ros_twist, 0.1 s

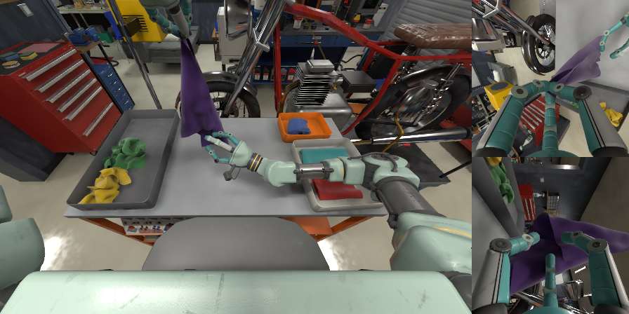R 477 84 1092, 46 88 14, 39 -34 86, 41, tips 0 -28 146, 25 14 147, -25 14 147. L 532 116 1385, 61 -5 -79, -70 -49 -51, 0, tips 0 5 144, 7 -3 146, -9 -6 147. Base. Head 0 52. Camera 102 0 1486, 61 0 -79, 0 -100 0

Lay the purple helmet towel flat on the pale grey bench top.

right_twist: {linear: {x: 0.041, y: 0.033, z: 0.001}, angular: {x: 0.00, y: 0.00, z: 0.00}}
right_gripper: {position: 0.041}
right_thumb: {thumb_x: 0.000, thumb_y: 0.000, thumb_z: 0.000}
right_index: {index_x: 0.000, index_y: 0.000, index_z: 0.000}
right_middle: {middle_x: 0.000, middle_y: 0.000, middle_z: 0.000}
left_twist: {linear: {x: 0.000, y: 0.000, z: 0.000}, angular: {x: 0.00, y: 0.00, z: 0.00}}
left_gripper: {position: 0.000}
left_thumb: {thumb_x: 0.000, thumb_y: 0.000, thumb_z: 0.000}
left_index: {index_x: 0.000, index_y: 0.000, index_z: 0.000}
left_middle: {middle_x: 0.000, middle_y: 0.000, middle_z: 0.000}
cmd_vel: {linear: {x: 0.000, y: 0.000}, angular: {z: 0.00}}
head: {pan: 0.00, tilt: 0.00}
